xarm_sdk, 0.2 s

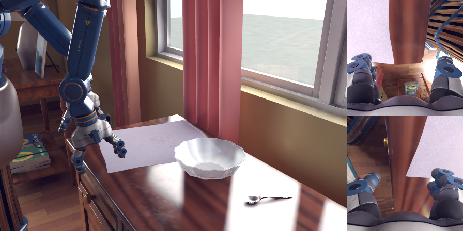R 97 -463 44, 12 -18 -98, 70 -68 21, 92, tips 0 -58 116, 15 57 117, -15 57 117. L 289 -314 60, -1 6 -100, -71 71 5, 115, tips 0 72 116, 15 -71 117, -15 -71 117. Camera -658 -856 483, 91 22 -35, 23 -97 0
right.set_servo_cartesian([97.1, -463.2, 43.5, 167.9, 2.2, 45.3])
right.set_gripper_position(682)
right.move_thumb(0.0, -57.8, 115.9)
right.move_index(15.3, 56.8, 117.3)
right.move_middle(-15.3, 56.8, 117.3)
left.set_servo_cartesian([288.8, -313.8, 59.6, 177.2, 2.1, -135.1])
left.set_gripper_position(850)
left.move_thumb(0.0, 71.8, 115.6)
left.move_index(15.2, -70.6, 117.3)
left.move_middle(-15.2, -70.6, 117.3)

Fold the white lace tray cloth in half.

right.set_servo_cartesian([95.3, -463.4, 42.3, 167.9, 2.2, 45.4])
right.set_gripper_position(680)
right.move_thumb(0.0, -57.8, 115.6)
right.move_index(15.3, 56.5, 117.0)
right.move_middle(-15.3, 56.5, 117.0)
left.set_servo_cartesian([288.1, -313.7, 59.7, 177.3, 2.1, -135.1])
